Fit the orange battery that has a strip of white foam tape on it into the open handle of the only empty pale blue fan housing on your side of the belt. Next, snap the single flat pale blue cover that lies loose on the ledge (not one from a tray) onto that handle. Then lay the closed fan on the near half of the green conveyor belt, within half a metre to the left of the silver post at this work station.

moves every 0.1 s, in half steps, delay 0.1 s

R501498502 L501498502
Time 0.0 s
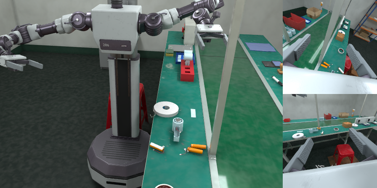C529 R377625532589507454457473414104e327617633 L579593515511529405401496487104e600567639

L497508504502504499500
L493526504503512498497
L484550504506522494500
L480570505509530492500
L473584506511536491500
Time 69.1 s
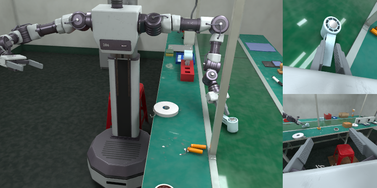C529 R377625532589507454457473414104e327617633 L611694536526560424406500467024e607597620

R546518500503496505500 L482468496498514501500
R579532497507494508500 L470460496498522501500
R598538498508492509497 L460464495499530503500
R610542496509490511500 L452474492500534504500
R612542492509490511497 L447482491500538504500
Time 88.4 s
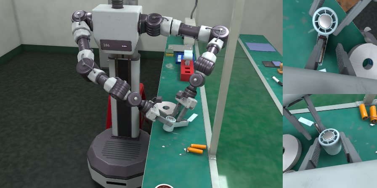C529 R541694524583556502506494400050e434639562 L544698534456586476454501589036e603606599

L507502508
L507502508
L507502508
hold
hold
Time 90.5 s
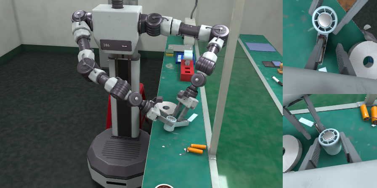C529 R542694525583555502507494400050e435639562 L545698535454586476454501589036e603606600

hold
hold
hold
hold
hold
hold
hold
hold
R497496502
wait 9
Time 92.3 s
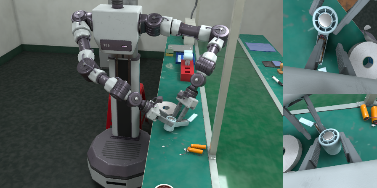C529 R542694525583555502506494400050e435640562 L545698535455586476454500589036e603606600

L508484502
L519468505499500503504
L543460508496500509500
L562466513492500514505
L564476512492498514500
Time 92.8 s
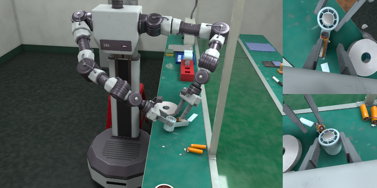C529 R542694525583555502506494400050e435639562 L550692535452584475454500589041e604603604

L548486512495498512500
L524492505
L508496502
hold
hold
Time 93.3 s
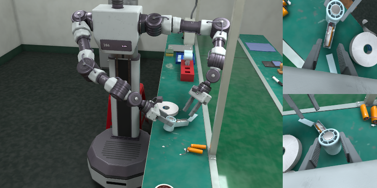C529 R542694525583555502507494400050e435639562 L559690536446580472453499588042e606599610

hold
hold
L475496500496500505500
L448498497492500511500
L426502496490500515500
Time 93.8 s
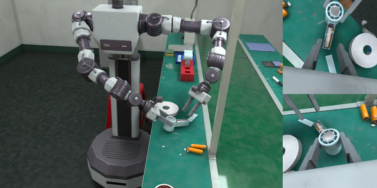C529 R542694525583556502507494400050e435639562 L557690536445578471453500588042e606599610

L424508495492500514500
L437516494494500510500
L462524494
L482524496
L493520499498500501500
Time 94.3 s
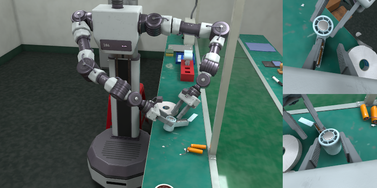C529 R542694525583556502507494400050e435639562 L543694534439572467453500588042e605603606

L494514501
L495512503
L497508502
hold
hold
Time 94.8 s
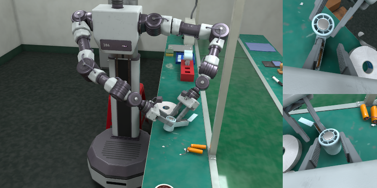C529 R542694525583555502506494400051e435640562 L542696534439571466453501588041e604605605

L497504504
L497502504
R499496503
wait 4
L497500504
hold
L497498504
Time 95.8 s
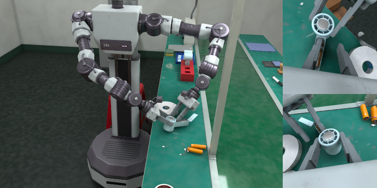C529 R542694525583555502507494400050e435639562 L543696534439571466453501588041e604605605

hold
hold
hold
hold
L503482505
L509468509502498499500
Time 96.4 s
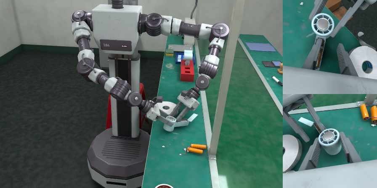C529 R542694525583556502507494400050e435639562 L543696534439572467453501588042e604605605

L529466518500488500500
L548482533501476502500
L568496547499468503500
L574504550497464504500
L578510553497462502500
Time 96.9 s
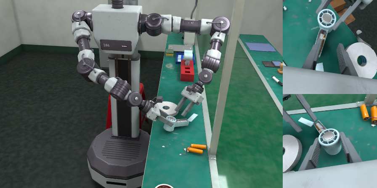C529 R542694525583556502507494400050e435639562 L551692539443571460442500582042e606597614

L577514551498462501500e501472538
L569512546498466501500e500484532
L557514537498470501500
L531518519498480501500
L508522502
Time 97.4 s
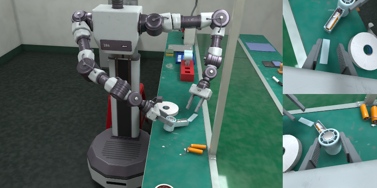C529 R542694525583556502507494400050e435640562 L568695550456570444421500562042e606590623

L494516494
hold
hold
hold
hold
